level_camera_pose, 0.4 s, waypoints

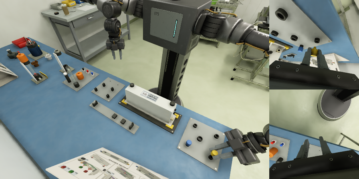R -137 491 764, 0 100 0, 100 0 -5, 34. L 301 569 164, -66 75 -2, 3 0 -100, 19. Base. Camera 623, -3 73 68, 100 4 0
R466623441500600500600500495034 L575642291434575498503500400019 B500500500

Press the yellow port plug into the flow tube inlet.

L572635296460589481544501410010
